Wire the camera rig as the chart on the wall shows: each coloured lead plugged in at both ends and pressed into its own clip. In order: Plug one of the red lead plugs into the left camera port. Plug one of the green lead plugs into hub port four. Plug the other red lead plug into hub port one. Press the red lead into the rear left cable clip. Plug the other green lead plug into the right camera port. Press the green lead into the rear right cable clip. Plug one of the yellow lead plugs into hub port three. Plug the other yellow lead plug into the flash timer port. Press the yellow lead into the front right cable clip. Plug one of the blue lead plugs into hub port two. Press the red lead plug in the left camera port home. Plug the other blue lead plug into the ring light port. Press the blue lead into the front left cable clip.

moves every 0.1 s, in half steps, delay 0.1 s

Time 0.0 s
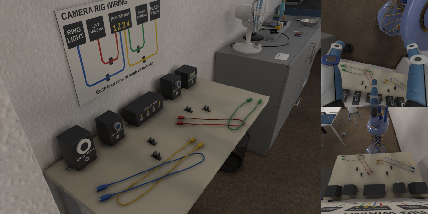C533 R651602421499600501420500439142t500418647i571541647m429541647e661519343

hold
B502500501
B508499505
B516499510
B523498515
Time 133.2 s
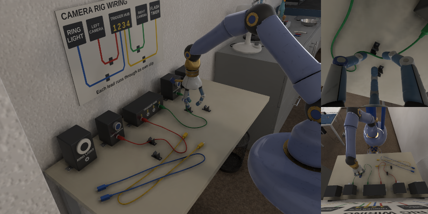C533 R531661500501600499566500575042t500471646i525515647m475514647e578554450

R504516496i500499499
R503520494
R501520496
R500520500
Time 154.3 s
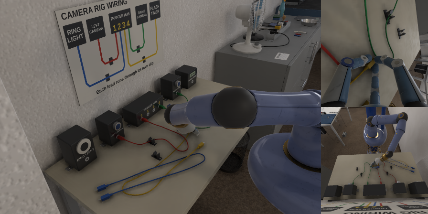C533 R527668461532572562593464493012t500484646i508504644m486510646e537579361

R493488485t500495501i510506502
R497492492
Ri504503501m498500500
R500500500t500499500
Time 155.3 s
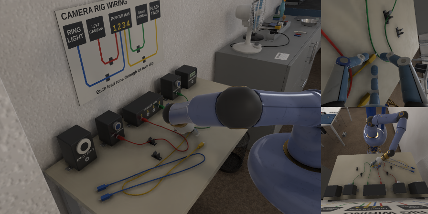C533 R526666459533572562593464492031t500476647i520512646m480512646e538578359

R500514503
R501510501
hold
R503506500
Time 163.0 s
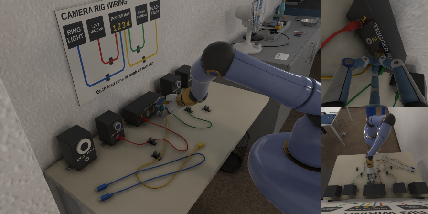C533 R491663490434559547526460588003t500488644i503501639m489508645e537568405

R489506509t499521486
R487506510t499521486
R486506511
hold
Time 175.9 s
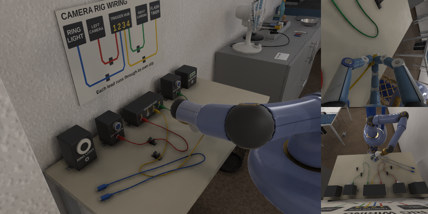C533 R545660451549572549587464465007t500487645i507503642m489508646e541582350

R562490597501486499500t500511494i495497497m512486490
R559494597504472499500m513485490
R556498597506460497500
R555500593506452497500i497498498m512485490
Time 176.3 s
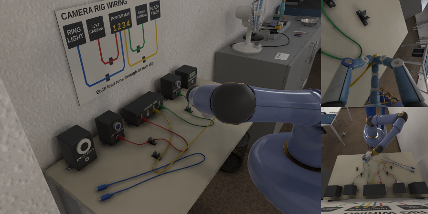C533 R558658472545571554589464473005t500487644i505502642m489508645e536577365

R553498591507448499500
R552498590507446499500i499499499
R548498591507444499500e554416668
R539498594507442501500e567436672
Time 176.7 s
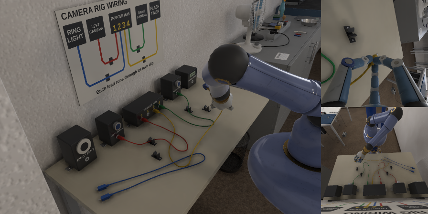C533 R569658492525568569592462504005t500487644i505502641m489508645e539561390

R527498593507442501500t499512493i500499500m512485490e575460660
R511500595507440504500e575482646
R497500598507440504500e574500631
R481498596506442503500t499513493i499500500m512484489e569512612
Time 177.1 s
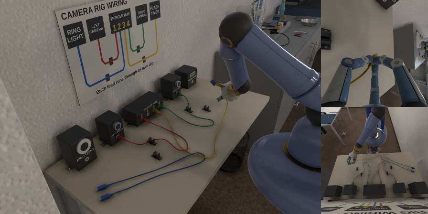C533 R574658512495564577583460539005t500487644i505502641m489508645e552553422

R470496597506442503500t499513493m513483489e565520600
R464498597506444506500e560532593
R463502598506444506500e559546588
R460504598504448504500e553560583
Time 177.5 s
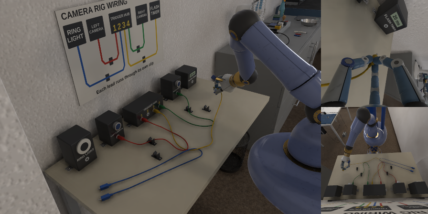C533 R567658532464560571562459567005t500487644i505502641m489508645e565558443

R456508597504452504500t499512493i501500500m513483488e547570574
R451516584501462504500e535576562
R450522568501472504500
R452522549t499513493i492497494m514484488
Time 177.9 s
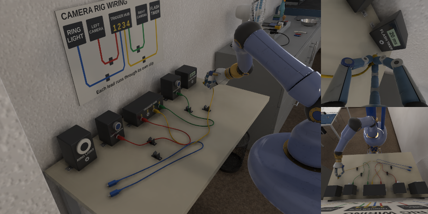C533 R557660551441558556538459583005t500487644i505502641m489508645e574571458

R462518533501496501500t499513493
R478510517t499513493i496499498m513483489
Rt499514493i498499500
Rt499509495i505502503m508487493
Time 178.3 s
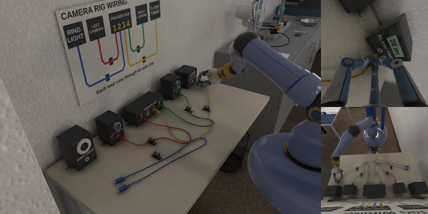C533 R549664559437557553533459585004t500487644i503501639m489507645e575580462

Rt499510495i505502503
Rt499510495m508488493
Rt500505497i501502501m505493496
hold
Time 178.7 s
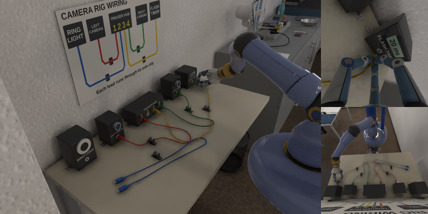C533 R549664559437557553533458585007t500487644i507503642m489507645e575580462

hold
hold
R500500500
hold
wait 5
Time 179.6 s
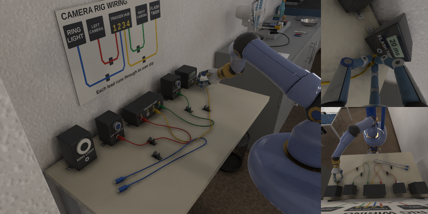C533 R549664559437557553533458585008t500486644i507504642m489507645e575580462

R496496504500498500500
R489494509m504493497
R487496510501498501500
R489498509
R493500507
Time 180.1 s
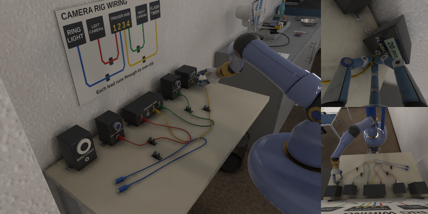C533 R548663560436556552533458585008t500486644i507504642m489507645e575581463

R493498504
R493500504
Rt500508497i498499499m506492496
R496500504t500509496i496497497m508491494
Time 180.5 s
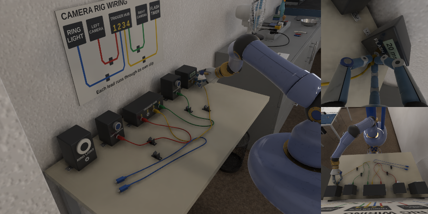C533 R547663561436556552533458585008t500486644i507504642m488507645e576582463

Rt500511495i495496496m510490493
Rt500512494i494496496m512488492
R496500501t499513494i495497497m513487491
Rt499513493i494497496m514487490
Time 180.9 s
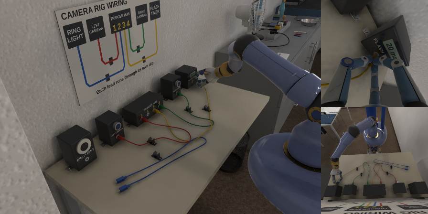C533 R546663561436556552533458585005t500487644i503502640m489507645e576582463

hold
Rt499516491i491494494m517485487
R496502501t499521487i485491488m524481481
Rt499522486i484490486m525481479
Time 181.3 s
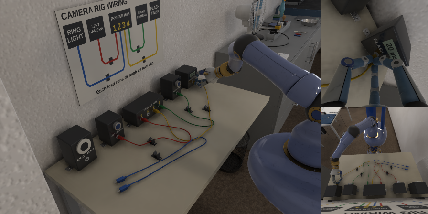C533 R546663561436556552533458585004t500487644i503502640m489507645e576582463

R493504504
R490504507
R486506509
R486506509i485490487
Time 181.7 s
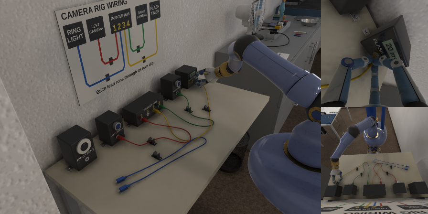C533 R546663562436556552533458585003t500488644i503501639m489507645e576583464

R485506510
R485506510
Rt500520488i485492488m527484478
hold
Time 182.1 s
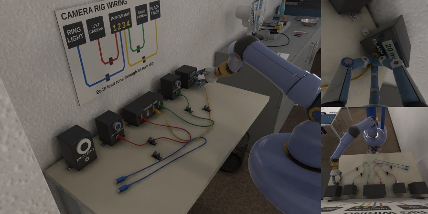C533 R546663562436556552533458585003t500487644i502501638m489507645e576583464

R489504506
R493504501
hold
hold
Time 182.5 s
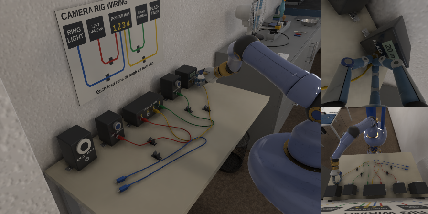C533 R545663562436556552533458585002t500488644i502501638m490508644e576583464

hold
Rt500510495i492495495m514490491
R493506504t500501500i499500500m501500500
Rt500499500i501500500m499500500
R494506503t500499500i502501501m499501500
R501508499t500498500i503502501m498500500
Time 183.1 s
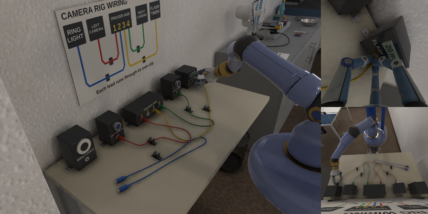C533 R545663562436556552533458585004t500486644i501501638m490509645e576583464

R507510493t500498500i503502501m498501500
R511510491500498500500t500496499i504502500m496501499
R513510490
R513508490501498501500t500499500m498501500
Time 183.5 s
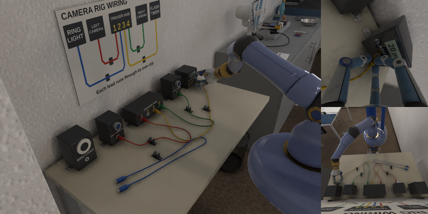C533 R546664561435556552532458585012t500483644i507504640m487510645e576583464

R511508489t500501500
R513508490i497499498
R511508491500500500500i496498498
R507510496i495497497
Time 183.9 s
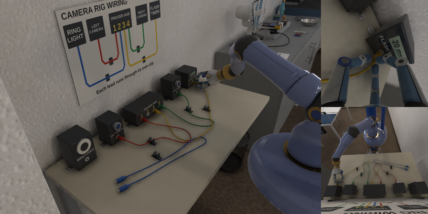C533 R549666559435555552532457585016t500483644i511506640m485511645e577582464

R500510500i494497497
Ri495498498
Ri495498498
hold
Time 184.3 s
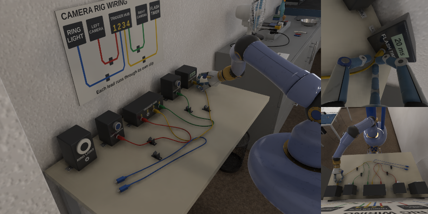C533 R549667559434554552532457585015t500483644i509506639m485511645e577583464

hold
R499506501t500499503i511506507m500497502
hold
Rt500500502i511506507
Rt500504501m503497501
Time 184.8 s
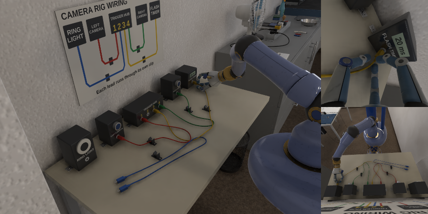C533 R550667559435555552532457585017t500482646i512506641m485509647e577583464

R492502503t500505500m504497500
Rt500505500m505497500
Rt500505500m506497499
Rt500505500m505497500
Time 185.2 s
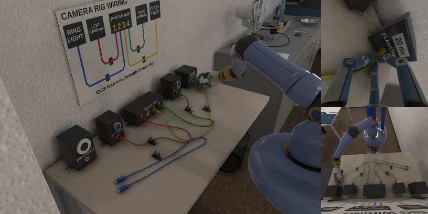C533 R550667558435555552532457585010t500487647i512506642m489506647e577583464

Rt500505500m505497500
Rt500505500m505497500
Rt500504498i503502503m506497497
Rt500514492i491495497m518490487
Rt500523485i480489489m529484476
